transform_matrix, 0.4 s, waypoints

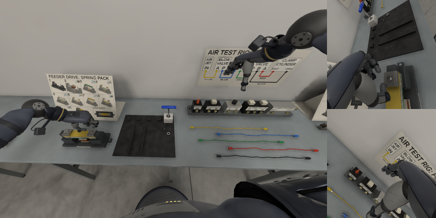R 467 -380 357, 0 0 -100, 100 0 0, 96, tips 15 -12 123, 21 106 124, 4 106 125, -13 107 122, -28 104 102. L 502 321 107, 0 1 -100, -20 98 1, 15, tips 17 -26 107, 17 -68 108, 6 -43 74, -10 -41 66, -21 -39 60. Base. Camera 127 -14 620, 65 -12 -75, -18 -98 0
right matrix: -0.001 1.000 -0.002 0.467 1.000 0.001 -0.001 -0.380 -0.001 -0.002 -1.000 0.357; gripper: 0.096; thumb: 0.015 -0.012 0.123; index: 0.021 0.106 0.124; middle: 0.004 0.106 0.125; ring: -0.013 0.107 0.122; little: -0.028 0.104 0.102
left matrix: -0.979 -0.204 0.002 0.502 -0.204 0.979 0.007 0.321 -0.003 0.006 -1.000 0.107; gripper: 0.015; thumb: 0.017 -0.026 0.107; index: 0.017 -0.068 0.108; middle: 0.006 -0.043 0.074; ring: -0.010 -0.041 0.066; little: -0.021 -0.039 0.060
base: 0.000 0.000 0.000

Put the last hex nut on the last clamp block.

right matrix: -0.001 1.000 -0.001 0.467 1.000 0.001 -0.001 -0.380 -0.001 -0.001 -1.000 0.357
left matrix: -0.852 -0.523 0.010 0.484 -0.523 0.852 -0.002 0.174 -0.008 -0.007 -1.000 0.090; thumb: 0.018 -0.026 0.107
